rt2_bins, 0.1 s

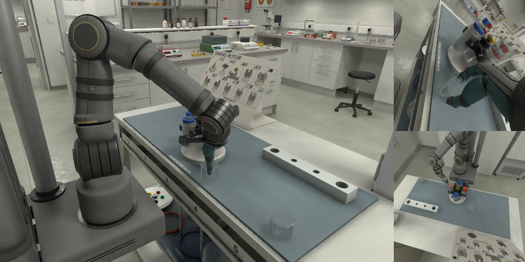R 331 -72 59, 0 -1 -100, 58 81 -1, 44, tips 12 11 105, 18 67 105, 4 68 105. Base. Camera -66 -589 462, 51 75 -42, 83 -56 1

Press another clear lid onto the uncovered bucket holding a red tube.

0 128 128 143 129 128 126 164 128 128 128 128 128 128 128 128 128 128 128 128
